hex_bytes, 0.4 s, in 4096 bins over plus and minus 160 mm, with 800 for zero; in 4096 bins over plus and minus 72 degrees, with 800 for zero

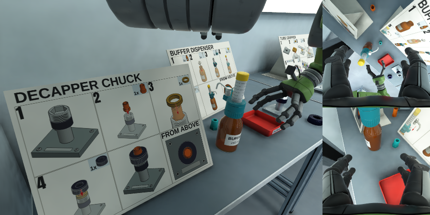R 357 292 542, -72 68 -18, -21 3 98, 112, tips 19 -64 147, 18 64 147, -18 64 147, -18 -64 147. L 143 59 591, 2 100 -4, 17 4 98, 126, tips 18 74 146, 18 -74 146, -18 -74 146, -18 74 147. Base. Camera 402, 1 46 89, 100 -3 0

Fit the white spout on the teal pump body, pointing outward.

7EF80D7CD8007E77FF1D080080080080080080080080080080080080081080D7EF80580E800000800800800800800800800800800800800800800800800
